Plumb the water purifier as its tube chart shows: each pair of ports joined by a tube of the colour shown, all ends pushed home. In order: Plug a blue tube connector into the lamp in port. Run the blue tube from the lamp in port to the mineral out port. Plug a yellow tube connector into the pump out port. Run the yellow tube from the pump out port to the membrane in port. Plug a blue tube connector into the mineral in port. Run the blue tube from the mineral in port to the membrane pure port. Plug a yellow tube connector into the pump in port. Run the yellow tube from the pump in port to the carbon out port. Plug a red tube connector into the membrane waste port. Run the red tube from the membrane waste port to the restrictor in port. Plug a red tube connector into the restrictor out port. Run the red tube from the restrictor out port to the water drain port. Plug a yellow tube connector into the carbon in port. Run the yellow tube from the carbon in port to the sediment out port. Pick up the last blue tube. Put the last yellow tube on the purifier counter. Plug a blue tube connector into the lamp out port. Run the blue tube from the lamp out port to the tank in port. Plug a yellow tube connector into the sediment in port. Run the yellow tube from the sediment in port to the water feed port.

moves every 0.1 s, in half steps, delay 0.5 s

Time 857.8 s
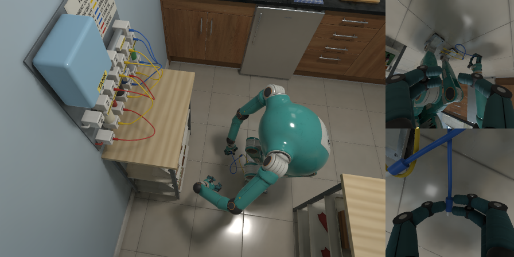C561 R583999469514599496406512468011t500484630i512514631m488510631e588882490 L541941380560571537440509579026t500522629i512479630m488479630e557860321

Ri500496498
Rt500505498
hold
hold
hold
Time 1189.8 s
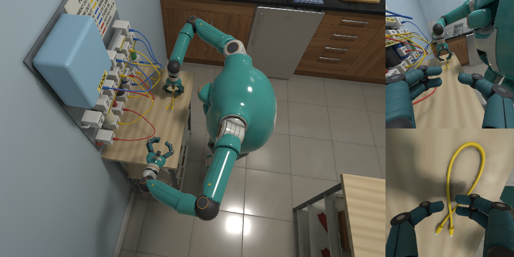C561 R466811483492600500600508499018t500482630i512517630m488517630e498739551 L461773382523515596593526474026t500522629i512479631m488479630e509735296

hold
hold
R499502504
R497504510499502498500
R497506516499504496500t500502499i500498500m500499500
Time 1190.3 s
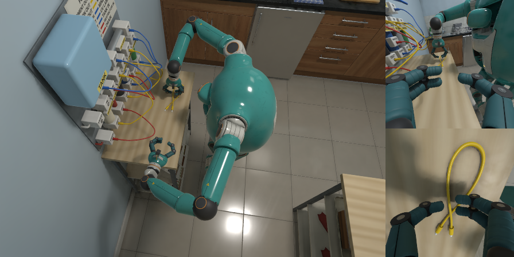C561 R466811483492600500600508499018t500482630i512517630m488517630e498739551 L463776384525517595594517472026t500522629i512479631m488479630e508736296

R497506520501504496500t500502500i500499500
R497508520500504494500t500502499
R498512518500506494500t500503498i500497499m500497499
R498516513500506494500t500500501i500500501m500499500
R497520510500504494500t500499501
R498520505501502496500i500501501m500501501
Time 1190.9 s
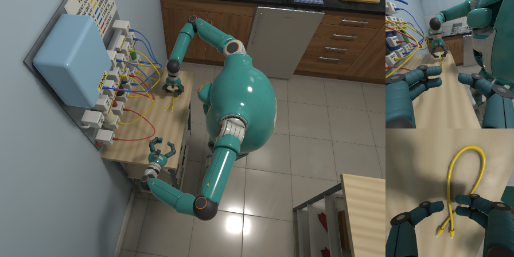C561 R466812486494600500600506497017t500482629i512516630m488517630e500739553 L463776384525517595594517472026t500522629i512479631m488479630e508736296

R500516500
R499510498
R500508500
hold
hold
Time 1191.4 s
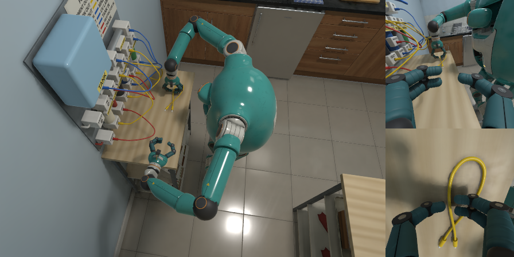C561 R465817490500600500600500493015t500484630i512515631m488515630e501741553 L463776384525517595594517472026t500522629i512479631m488479630e508736296

hold
hold
R500502500
Rt500506500i500495500m500495500
hold
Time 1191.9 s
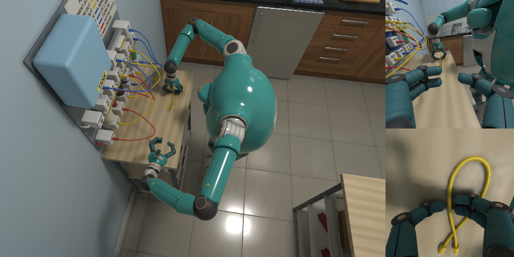C561 R465819490500600500600500493016t500483630i512515631m488516631e500742553 L463776384525517595594517472026t500522629i512479631m488479630e508736296

R500504500i500495500m500495500
Rt500504500i500495500m500495500
R500502500i500495500m500495500
Rt500503500i500495500m500495500
Rt500504500i500495500m500495500
Rt500500499i500494500m500494500
Ri500494499
Ri500493499m500498499
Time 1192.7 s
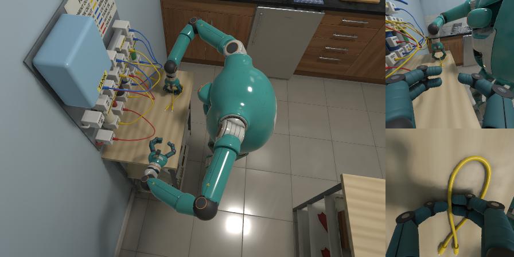C561 R465819490500600500600500493004t500489630i512510631m488510631e500742553 L463776384525517595594517472026t500522629i512479631m488479630e508736296

Rt500501499i500493499
Rt500504498i500498498m500497498
Rt500506497i500497497m500495497
Rt500508495i500496496m500493496
Rt500507496m500494497
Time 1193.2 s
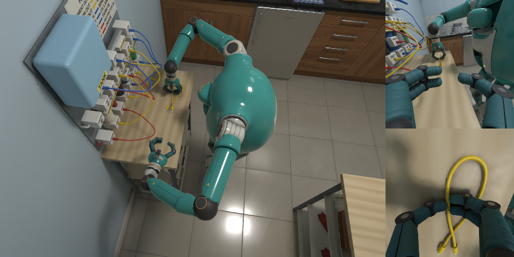C561 R466819490500600500600500493002t500487630i512506632m488506632e500742553 L463776384525517595594517472026t500522629i512479631m488479630e508736296

hold
hold
hold
hold
hold
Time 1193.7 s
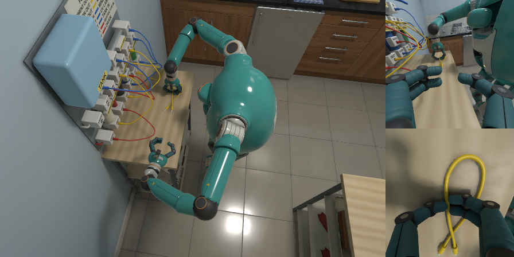C561 R465819490500600500600500493000t500488629i512505630m488506630e500742553 L463776384525517595594517472026t500522629i512479631m488479630e508736296

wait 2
R500498500
R500494500
R500486500
R502482499
R503478497
R504476494
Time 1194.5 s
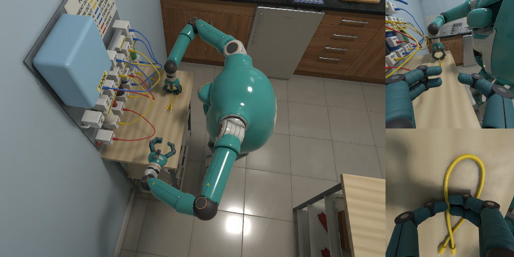C561 R465819490500600500600500493000t500488629i512505630m488506630e500742553 L463776384525517595594517472026t500522629i512479631m488479630e508736296

R506476494499502498500
R510476492
R513470489500502500500
R514464486500504500500
R515458482500504500500
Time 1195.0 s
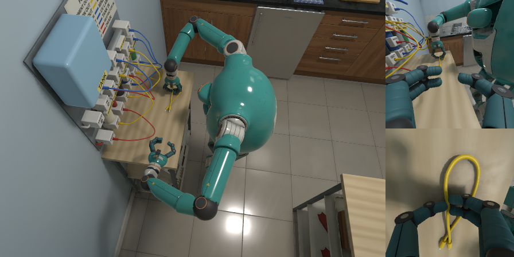C561 R466814489500600500600500493000t500488629i512505630m488505631e500740553 L463776384525517595594517472026t500522629i512479631m488479630e508736296

R514452478500504500500
R510450475500504500500
R507450476499506498500
R506450475499506498500
R503450473500506500500
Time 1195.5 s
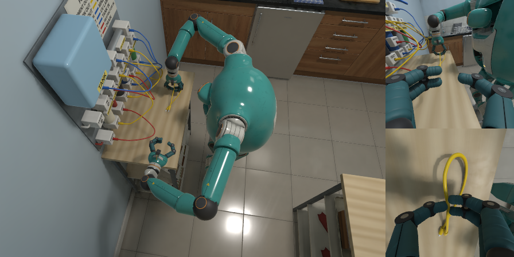C561 R469806486500600500599500490000t500488629i512505630m488505631e500735553 L463776384525517595594517472026t500522629i512479631m488479630e508736296

R501452472500506500500
R501452472500506500500
R501452472500506500500
R500454470499506498500e483470476
R500454470499506498500
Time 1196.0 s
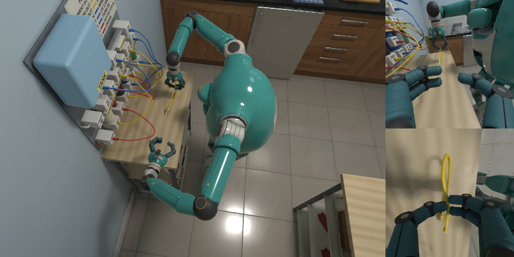C561 R471792479500600500599500485000t500488629i512505630m488505631e496729549 L463776384525517595594517472026t500522629i512479631m488479630e508736296

R500454470500506500500
R500454470500508500500
R500454470499508498500
R502454470499508498500
R502454470499508498500
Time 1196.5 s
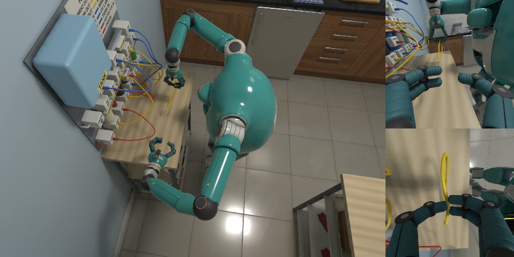C561 R471779472500600500598500479000t500488629i512505630m488505631e491721543 L463776384525517595594518472026t500522629i512479631m488479630e508736296

R501454468497508499500
R499452468499510496500
R500452470499510496500
R500454470499510498500
R501454468499510498500e493466468
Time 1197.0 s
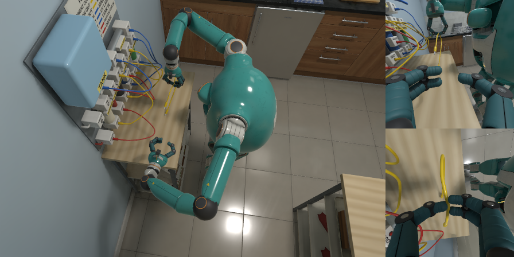C561 R472766463501600500596499472000t500488629i512505630m488505631e486714535 L463776384525517595594517472026t500522629i512479631m488479630e508736296

R501454466499510496500
R499454466499510496500
R499454468497512497500
R499456466497512497500
R498456465499512496500
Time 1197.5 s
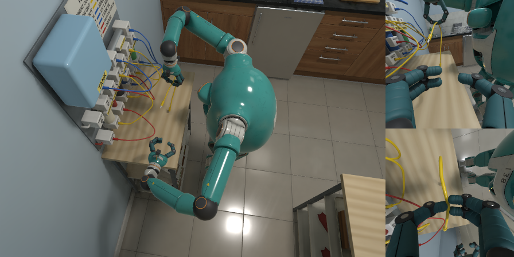C561 R472753455504600499593496463000t500488629i512505630m488505631e484707527 L463776384525517595594517472026t500522629i512479631m488479630e508736296

R498458465499514496500
R498460465497514497500
R496460463497514497500e503472465
R496458463496514495500
R497464467497514497500
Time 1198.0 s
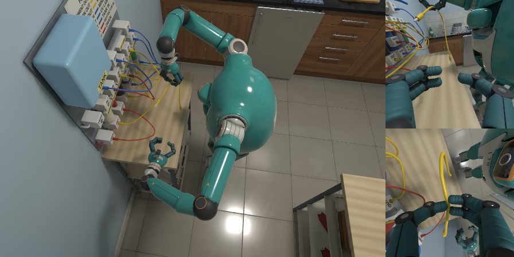C561 R472740445507600496588492454000t500488629i512505630m488505631e482700517 L463776384525517595594517472026t500522629i512479631m488479630e508736296

R497472473499512496500
R497480480499508498500
R498486488
R500492494498502501500
hold
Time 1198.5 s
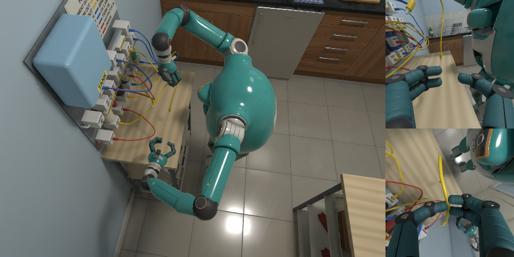C561 R471729435510599492581487442000t500488629i512505630m488505631e482693508 L463776384525517595594517472026t500522629i512479631m488479630e508736296

hold
hold
hold
hold
hold
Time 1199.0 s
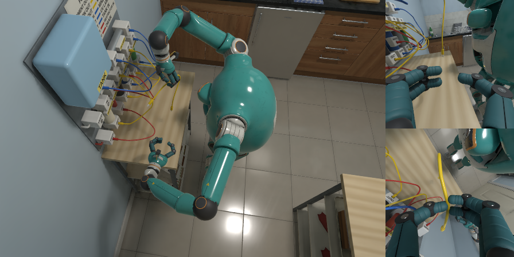C561 R470724431511599491577486438000t500488629i512505630m488505631e482691504 L463776384525517595594517472026t500522629i512479631m488479630e508735296

hold
hold
hold
hold
hold
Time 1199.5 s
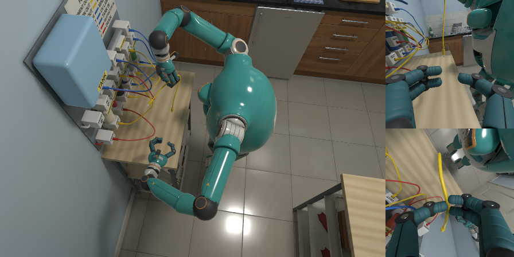C561 R470724431511599491577486438000t500488629i512505630m488505631e482691505 L463776384525517595594517472026t500522629i512479631m488479630e508735296

hold
hold
hold
hold
hold
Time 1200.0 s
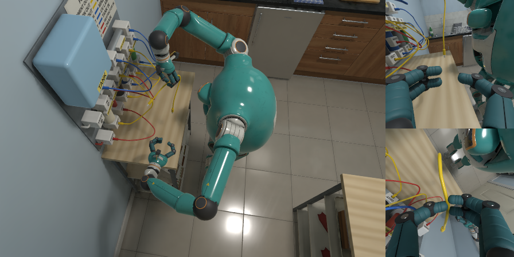C561 R470724431511599491577486438000t500488629i512505630m488505631e482691505 L463776384525517595594517472026t500522629i512479631m488479630e508735296

L502498512
L504496524t500499500
L504494535499500498500
L503494544
L505496549t500500501
L506496553499498498500
